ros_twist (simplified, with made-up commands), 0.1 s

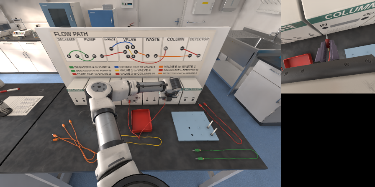R 827 -170 122, 50 0 -87, 1 -100 0, 11. Base. Head 0 41. Camera 254 0 664, 75 0 -66, 0 -100 0

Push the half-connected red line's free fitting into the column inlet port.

twist: {linear: {x: 0.019, y: 0.003, z: -0.025}, angular: {x: 0.00, y: 0.00, z: 0.00}}
gripper: {position: 0.000}
cmd_vel: {linear: {x: 0.000, y: 0.000}, angular: {z: 0.00}}
head: {pan: 0.00, tilt: 0.00}
